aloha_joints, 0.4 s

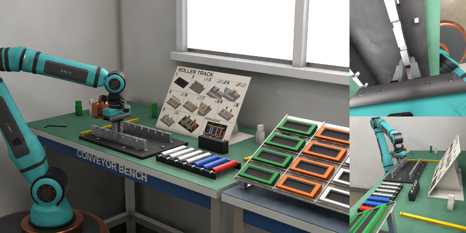R joints 28 -30 134 0 75 -135, 316 -137 861, 0 0 -100, -96 -29 0, 14. Base. Camera -517 -2156 1508, 46 85 -25, 88 -48 -1
[0.490, -0.515, 2.343, -0.001, 1.310, -2.357, 0.13, 0.000, 0.000, 0.000]

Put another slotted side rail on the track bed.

[0.494, -0.513, 2.347, 0.000, 1.305, -2.362, 0.00, 0.000, 0.000, 0.000]
